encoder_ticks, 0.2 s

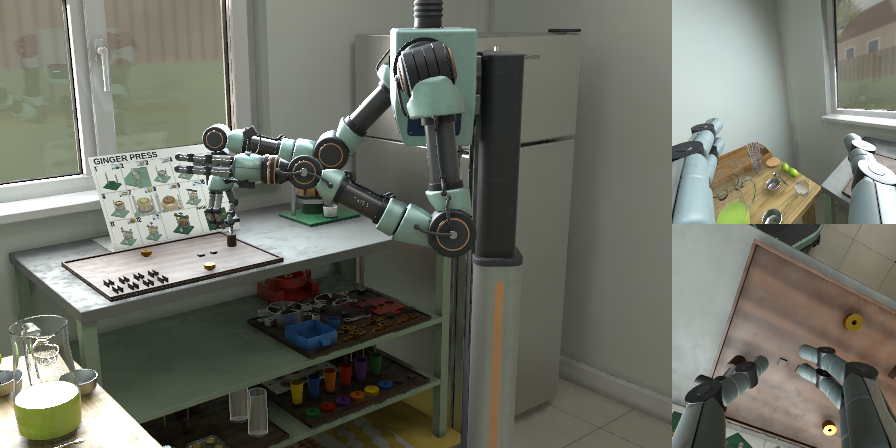R joints 36 6 66 5 -104 -69, 589 -282 111, -4 1 -100, 40 92 0, 32, tips 0 -26 145, 12 24 146, -12 23 146. L joints -15 8 132 -4 -23 91, 548 251 373, 100 -2 8, -1 -98 -18, 126, tips 0 75 145, 12 -74 147, -12 -74 147. Torso joints 852. Base. Camera 193 1770 650, 4 -97 -26, -100 -4 -1
2456,2114,2800,2110,864,1264,32,0,-26,145,12,24,146,-12,23,146,1883,2140,3551,2007,1791,3082,126,0,75,145,12,-74,147,-12,-74,147,852,0,0,2048

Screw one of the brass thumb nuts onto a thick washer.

2470,2038,2743,2048,918,1188,33,0,-26,145,12,24,146,-12,25,146,1883,2141,3551,2008,1791,3083,126,0,75,145,12,-74,147,-12,-74,147,852,0,0,2048
